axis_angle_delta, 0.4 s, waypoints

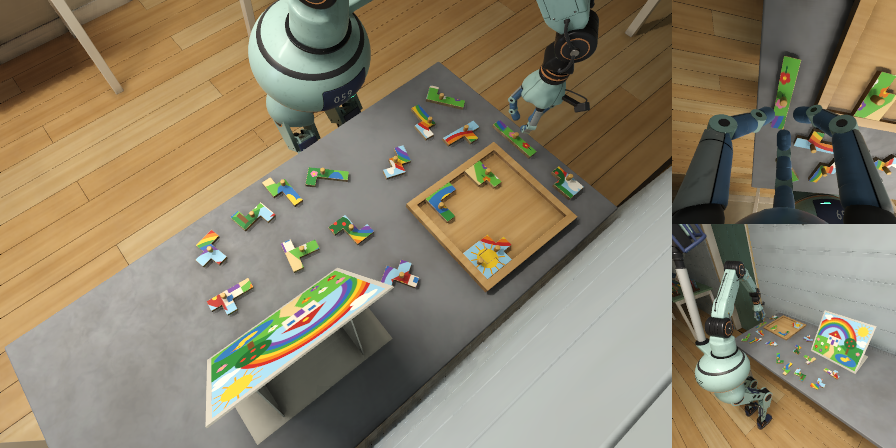R 434 255 82, -1 -1 -100, -34 -94 1, 26, tips 0 -21 147, 18 10 146, -18 10 147. Base. Camera 679 -517 932, -34 25 -91, 63 78 -2

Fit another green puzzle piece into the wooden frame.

position: -0.1 -0.1 -5.4; gripper: 2.6; thumb: 0.0 -0.1 0.0; index: 0.1 0.1 0.0; middle: 0.0 0.0 0.0
base: 0.0 0.0 0.0
